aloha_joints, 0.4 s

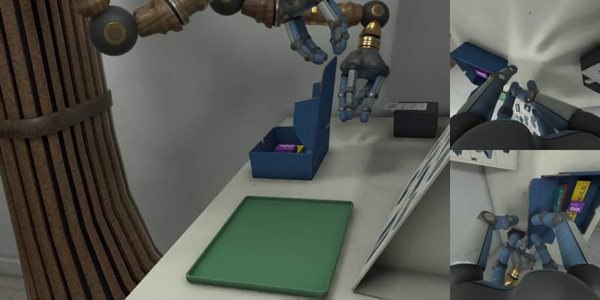R joints -45 15 10 104 -17 -97 -105, 637 76 1082, 42 -1 -91, -63 72 -30, 44, tips 0 -32 179, 32 0 179, 0 32 179, -32 0 179. L joints 4 28 17 56 16 -99 -131, 678 256 885, -13 -47 -87, 37 79 -48, 0, tips 0 -28 161, 32 -5 189, -1 -36 190, -24 -3 188. Torso joints 623. Base. Camera 837 -1153 1254, -35 89 -30, 94 34 -9
[0.062, 0.487, 0.299, 0.982, 0.286, -1.731, -2.287, 0.00, 0.000, -0.028, 0.161, 0.032, -0.005, 0.189, -0.001, -0.036, 0.190, -0.024, -0.003, 0.188, -0.777, 0.261, 0.172, 1.812, -0.295, -1.694, -1.827, 0.23, 0.000, -0.032, 0.179, 0.032, 0.000, 0.179, 0.000, 0.032, 0.179, -0.032, 0.000, 0.179, 0.623, 0.000, 0.000, 0.000]

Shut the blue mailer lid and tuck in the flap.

[0.062, 0.487, 0.299, 0.983, 0.286, -1.731, -2.287, 0.00, 0.000, -0.030, 0.159, 0.032, -0.005, 0.189, -0.001, -0.032, 0.190, -0.032, -0.003, 0.189, -0.790, 0.197, 0.150, 1.805, -0.334, -1.580, -1.776, 0.19, 0.000, -0.030, 0.179, 0.029, 0.000, 0.179, 0.000, 0.030, 0.179, -0.031, 0.000, 0.179, 0.623, 0.000, 0.000, 0.000]
